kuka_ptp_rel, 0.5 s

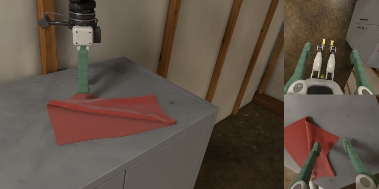R joints -20 118 14 84 -55 24 137, 483 -673 950, -1 2 -100, -51 -86 -1, 70. L joints 162 -1 -108 104 -59 39 -161, 433 -22 1164, 0 0 -100, 0 -100 0, 124. Torso joints 462. Camera 841 -124 1294, -65 -58 -50, -71 69 12

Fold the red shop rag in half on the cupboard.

R: PTP_REL {A1 -5.46, A2 0.83, A3 1.10, A4 -3.78, A5 3.30, A6 1.00, A7 -0.12}
L: PTP_REL {A1 -0.03, A2 -0.02, A3 -0.06, A4 -0.08, A5 0.00, A6 0.02, A7 -0.07}
